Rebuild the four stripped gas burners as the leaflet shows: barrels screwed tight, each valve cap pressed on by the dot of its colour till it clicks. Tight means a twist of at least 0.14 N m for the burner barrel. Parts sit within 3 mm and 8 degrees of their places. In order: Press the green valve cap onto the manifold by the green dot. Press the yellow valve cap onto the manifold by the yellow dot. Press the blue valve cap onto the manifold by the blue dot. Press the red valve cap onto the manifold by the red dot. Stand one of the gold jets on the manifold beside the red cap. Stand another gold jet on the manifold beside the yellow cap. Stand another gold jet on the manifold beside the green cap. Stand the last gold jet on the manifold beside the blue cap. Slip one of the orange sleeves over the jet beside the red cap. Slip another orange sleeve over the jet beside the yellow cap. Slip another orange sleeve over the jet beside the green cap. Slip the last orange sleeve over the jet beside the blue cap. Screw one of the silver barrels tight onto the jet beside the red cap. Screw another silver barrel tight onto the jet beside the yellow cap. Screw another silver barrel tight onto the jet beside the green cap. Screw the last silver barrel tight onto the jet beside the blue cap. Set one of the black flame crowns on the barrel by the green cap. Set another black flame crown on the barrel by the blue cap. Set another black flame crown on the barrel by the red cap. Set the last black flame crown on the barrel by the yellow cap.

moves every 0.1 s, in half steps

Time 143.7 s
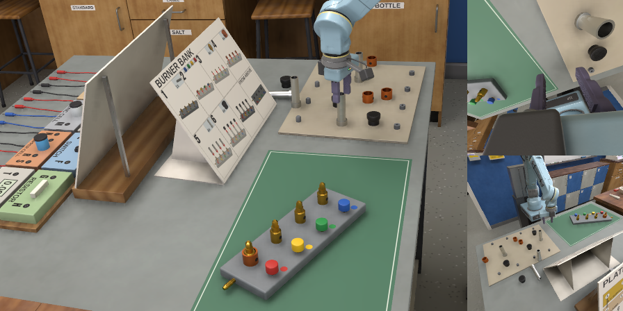C531 R545683608500600500559500581044e605583585

R551502593
R550504592500498500500
R547502593
R545500591500498500500
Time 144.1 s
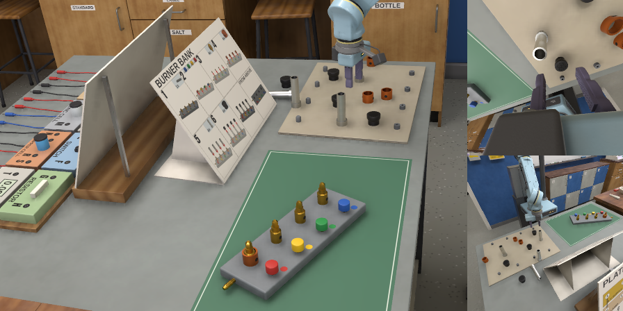C531 R554684626500600500558500582044e610584593

R545500591
R544502590500498500500
R542512589
R541526584503498500500
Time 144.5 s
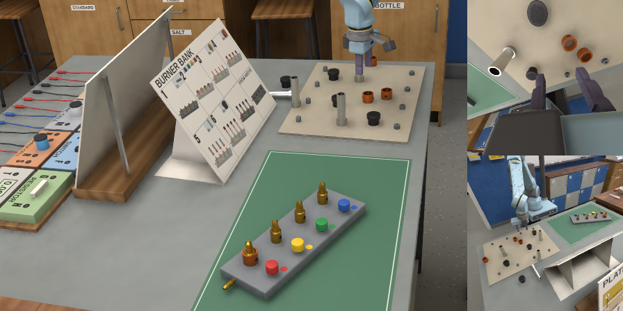C531 R565686648500600499556501583044e614587602

R531546559
R518562533500498500500
R507564515e493530537
R500554503e493524527
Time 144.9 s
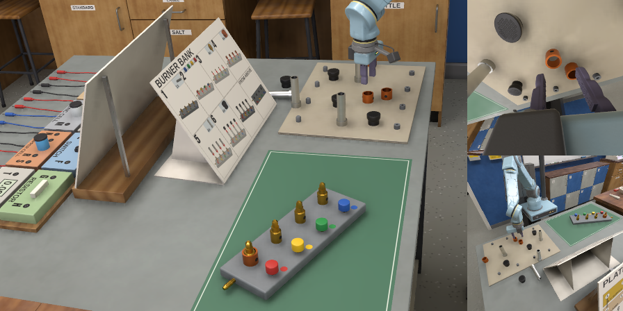C531 R568698655500600500555500583044e614594611

R500538497
R500528497
R500514500
hold
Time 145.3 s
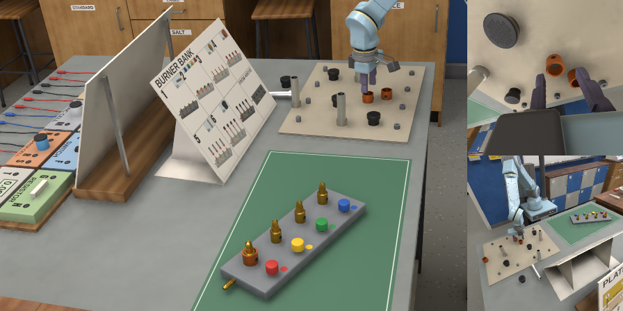C531 R568703655500600500555500583044e612597614

hold
R500506497
R500512497
R500518497
R500518497
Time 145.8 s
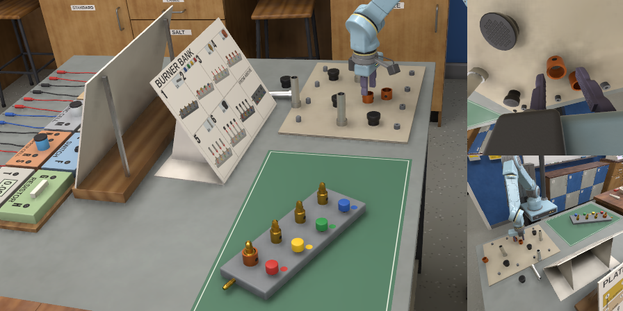C531 R568705654500600500555500583044e612598615

R501518498
R500518500
R500516500
R499512502
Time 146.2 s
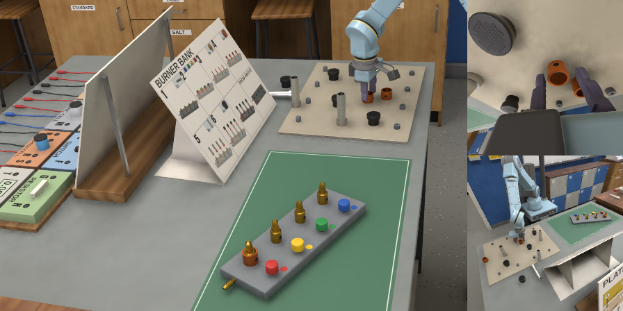C531 R568709654500600500555500583044e610600616

hold
R500502500
R500500500500500500476
hold
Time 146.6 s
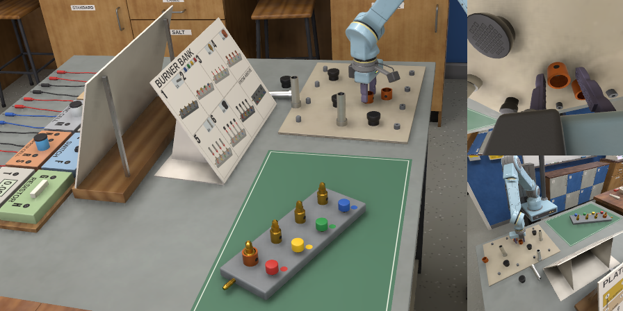C531 R568710654500600500555500583042e610600616

hold
hold
hold
hold
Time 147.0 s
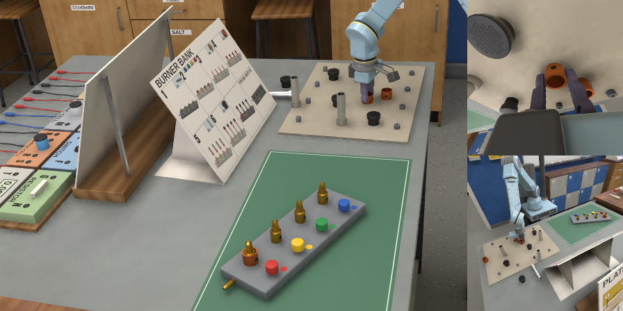C531 R568710654500600500555500583030e610600616

hold
hold
R501484498
R501464498
R500448497
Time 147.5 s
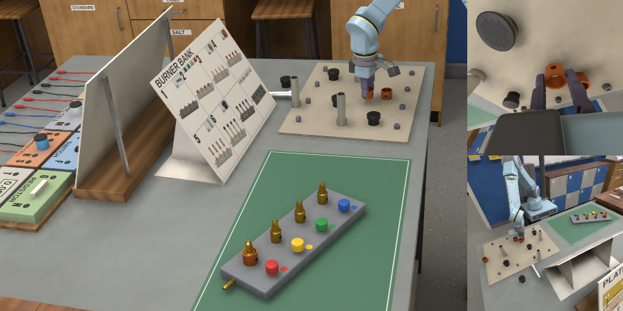C531 R568705654500600500555500583030e611598615

R498440499
R498428499
R497420493
R487426473500502500500
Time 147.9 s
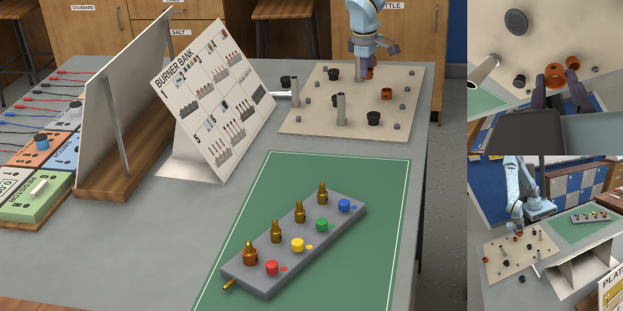C531 R568689653500600500556500583030e615591608

R475442450
R464468427
R459492414500502500500
R454500410500504500500
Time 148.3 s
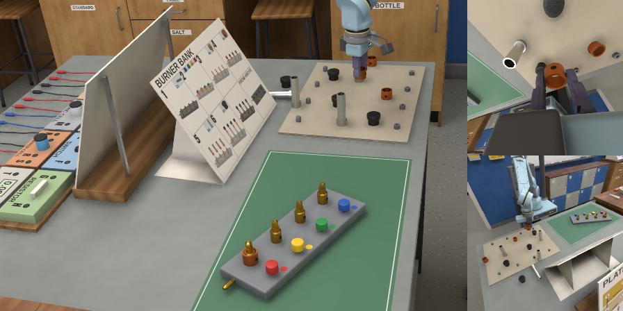C531 R560683636500600500557500582030e614585598

R455500411
R456498410498502499500
R456498410500502500500e483492468
R456498410500502500500
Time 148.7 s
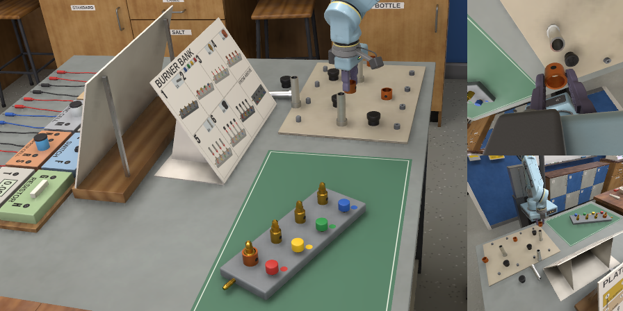C531 R550683617500600500559500581030e609583589

R456498407500504500500
R453500407
R455502411500502500500
R455502409
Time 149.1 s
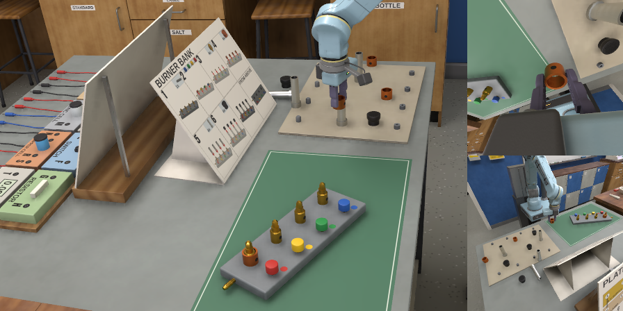C531 R540683596500600501560499580030e604582581

R456500404499502502500
R456500407499504502500
R455500411
R453500407498502499500
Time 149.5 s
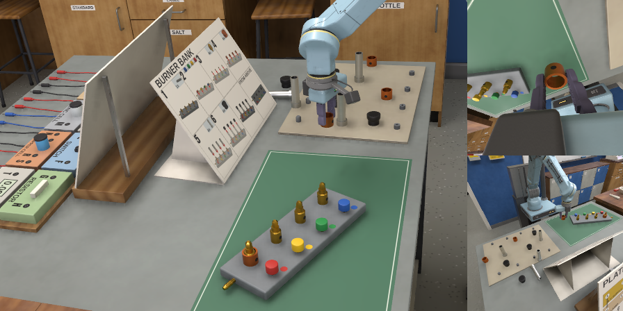C531 R531683579500600500562500579030e597583574

R454498406
R454498406500502500500
R454500410500504500500
R455502409e462520468
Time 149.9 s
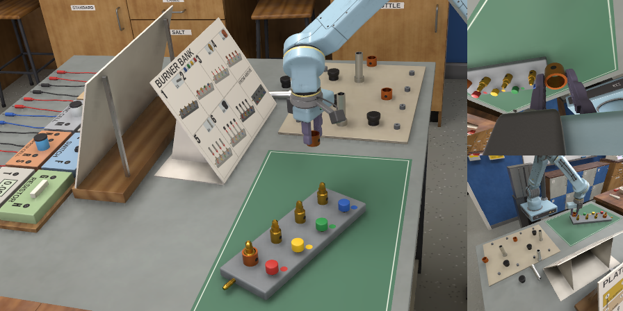C531 R520683556500600500564500577030e589586565

R458502408500502500500e463522466
R458500408e462524460
R454500406500502500500
R453500407499504502500
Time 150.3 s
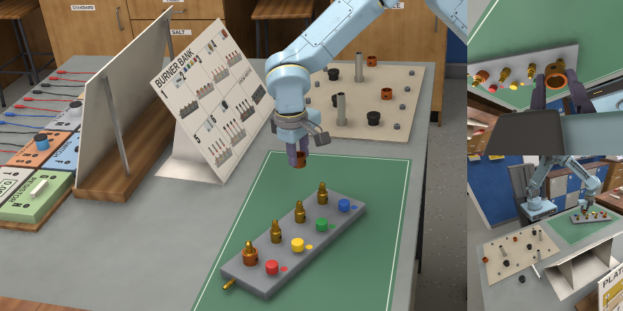C531 R510683535501600500565500576030e580592556

R452500406
R453502407500502500500
R456506407500502500500
R458508408499502502500
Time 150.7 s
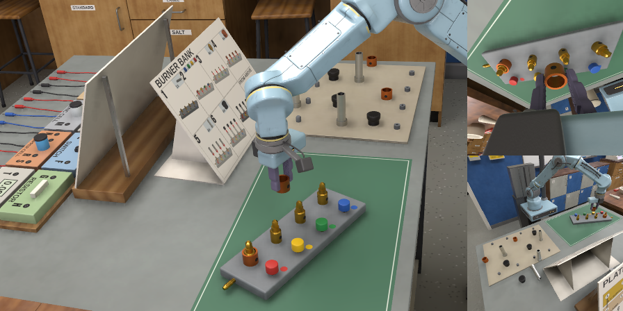C531 R500683515500600500567500575030e571600545

R462512419
R472532446500502500500
R485552472
R497554490
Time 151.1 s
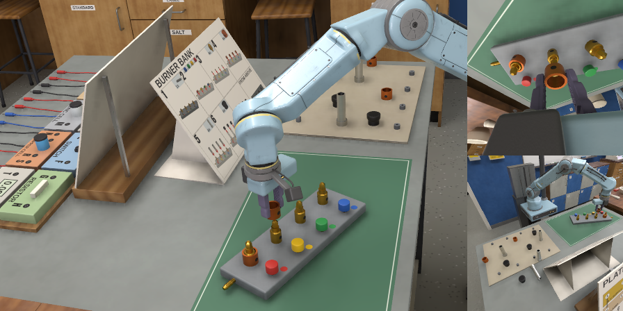C531 R495691504500600500567500574030e565610536

R502546497
R502534501
R499524502
R499510502
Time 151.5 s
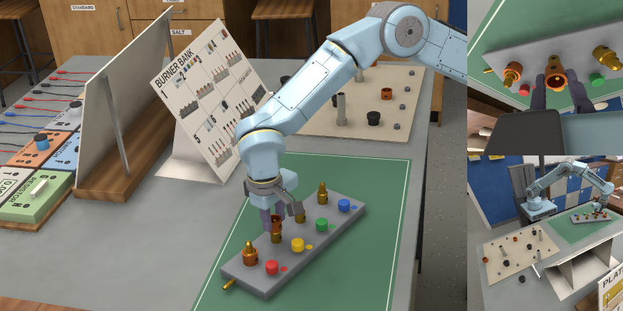C531 R495698504500600500567500574030e563613536

R500502500
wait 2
R500502503
R502504504
R502506504e499502509
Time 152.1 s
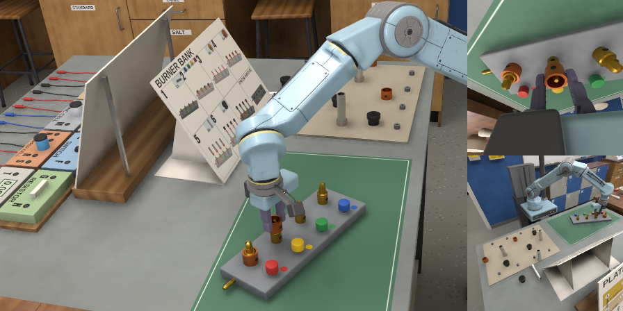C531 R496699505500600500567500574030e562613536

R500506503
R500506500
R501506498
hold
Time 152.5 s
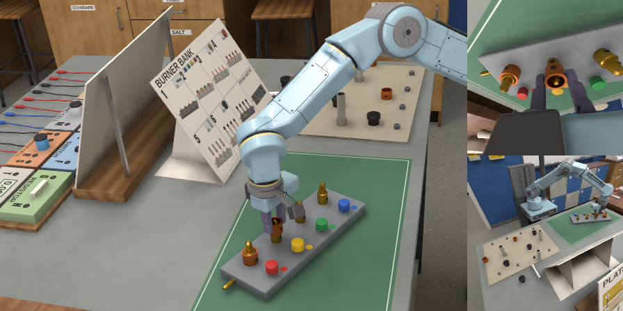C531 R496700505500600500567500574030e562614537

R500504500
hold
R500502500
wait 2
R500504500
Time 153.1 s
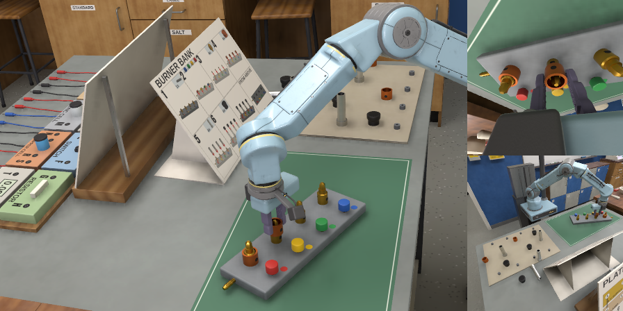C531 R496701505500600500567500574030e562614537

R500510500
R500516500
R502516501
R500514503
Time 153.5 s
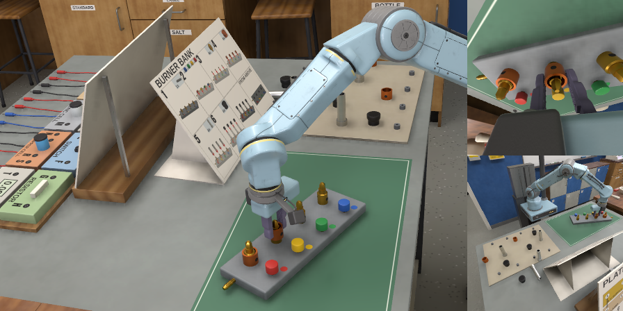C531 R496704505500600500567500574030e561615537

R500512503
R499512502
R499510502
hold
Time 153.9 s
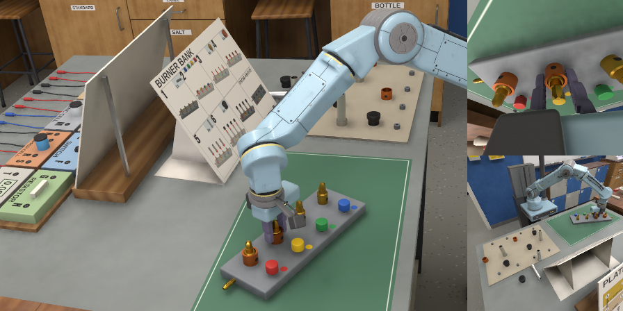C531 R496706505500600500567500574030e560616536

R500502503
hold
hold
R500502503500500500514
hold
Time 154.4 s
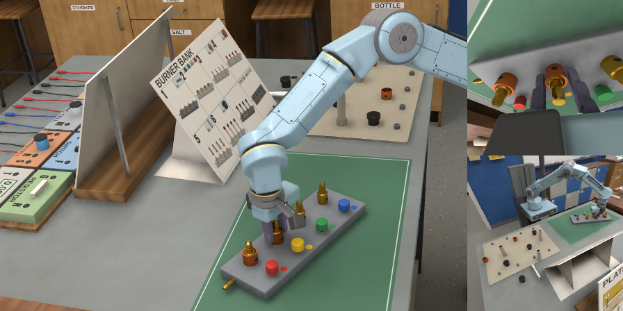C531 R496706505500600500567500574038e560616537

hold
hold
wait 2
R500500500
R498496499
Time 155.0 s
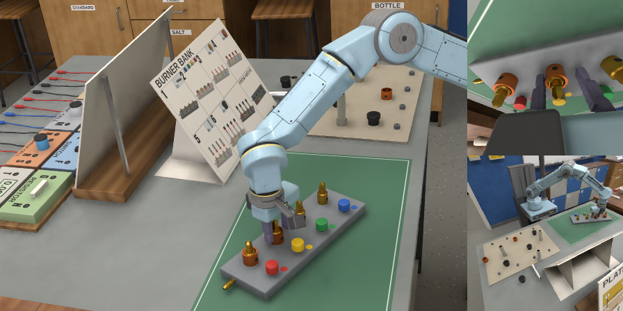C531 R496706505500600500567500574044e560616537

R500482497
R500466497
R500448497
R500438503
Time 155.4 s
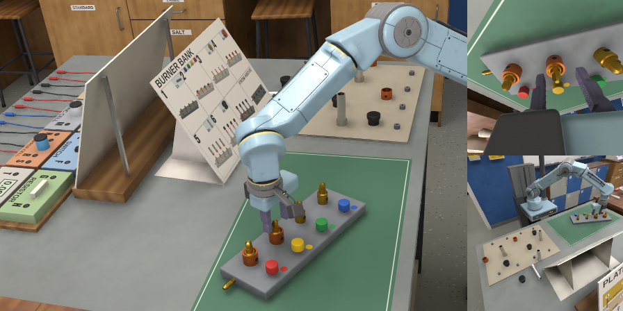C531 R496697505500600500567500574044e562613536

R510428517500502500500
R521430540500506500500
R532452562500514500500
R541478581500520500500
